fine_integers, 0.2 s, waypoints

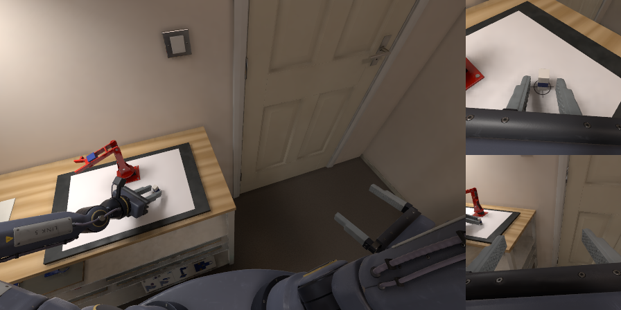R 231 -336 273, 90 39 -19, 41 -91 9, 110. L 492 196 43, 62 -53 -57, -65 -76 0, 36. Base. Camera 47 -13 739, 62 -11 -77, -17 -98 0
23092,-33585,27345,-22118,-5556,-18547,11000,49160,19557,4323,23800,-8741,12396,3610,0,0,0

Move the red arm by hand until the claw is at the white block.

23058,-33555,27363,-22106,-5557,-18564,11000,47833,20740,7143,23817,-8745,12386,3610,1,3,0
